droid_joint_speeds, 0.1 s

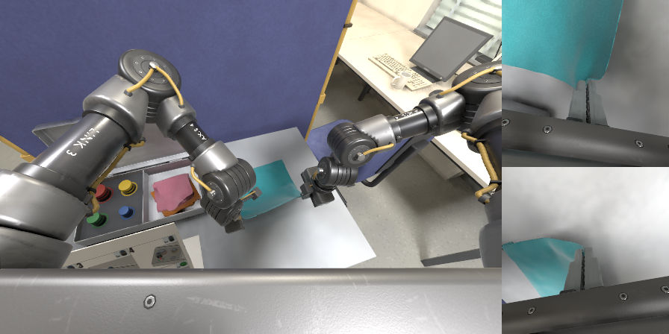R joints 90 30 -123 127 -56 -28 72, 405 -188 73, 16 12 -98, -94 -28 -18, 2. L joints 90 -6 -124 129 -68 -33 -31, 334 48 71, 22 -7 -97, -94 -29 -19, 2. Torso joints 790. Base. Head 0 56. Camera 121 0 674, 56 0 -83, 0 -100 0

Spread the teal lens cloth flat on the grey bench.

[0.36, 0.03, 0.08, 0.19, -0.17, 0.47, 0.23, 0.99, 0.29, 0.10, 0.31, 0.21, 0.05, 0.41, 0.06, 1.00, -0.005, 0.000, 0.000, 0.00, 0.00, 0.00]
